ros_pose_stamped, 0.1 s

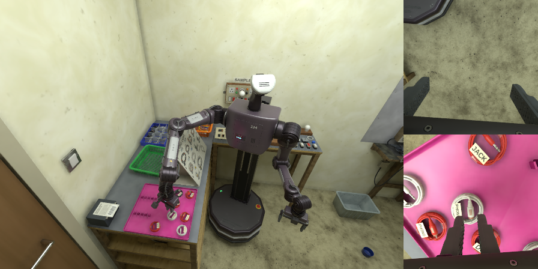R 606 -255 874, 0 0 -100, -6 -100 0, 18. L 324 369 780, 0 0 -100, 0 100 0, 110. Base. Camera 1045 167 1818, -72 -37 -59, -46 89 0
right_pose: {position: {x: 0.6057, y: -0.2554, z: 0.8736}, orientation: {x: 1.000, y: -0.029, z: 0.000, w: 0.001}}
right_gripper: {position: 0.0178}
left_pose: {position: {x: 0.3235, y: 0.3691, z: 0.7798}, orientation: {x: 0.000, y: -1.000, z: 0.000, w: 0.001}}
left_gripper: {position: 0.1100}
base: {forward: 0.0000, left: 0.0000, turn_left: 0.000}

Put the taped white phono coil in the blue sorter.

right_pose: {position: {x: 0.6056, y: -0.2553, z: 0.8618}, orientation: {x: 1.000, y: -0.029, z: 0.000, w: 0.001}}
left_pose: {position: {x: 0.3235, y: 0.3692, z: 0.7797}, orientation: {x: 0.000, y: -1.000, z: 0.001, w: 0.001}}
